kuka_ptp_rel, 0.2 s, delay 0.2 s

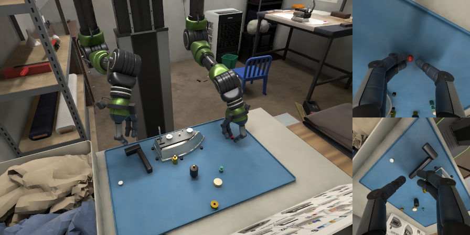R joints -13 -14 121 -30 -80 -134, 416 -198 958, 0 -1 -100, -82 58 0, 22, tips 0 -20 146, 12 19 147, -12 19 147. L joints -5 -13 98 -18 -51 -151, 426 213 823, -4 -1 -100, 96 29 -4, 16, tips 0 17 145, 12 -16 146, -12 -17 147. Torso joints 749. Base. Camera 975 -219 1419, -76 26 -59, 36 93 -4

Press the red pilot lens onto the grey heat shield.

L: GRIP(3.3)
L: SET_thumb({thumb_x 0.0, thumb_y -3.1, thumb_z 0.1})
L: SET_index({index_x 0.0, index_y 1.8, index_z 0.1})
L: SET_middle({middle_x 0.0, middle_y 4.0, middle_z 0.1})
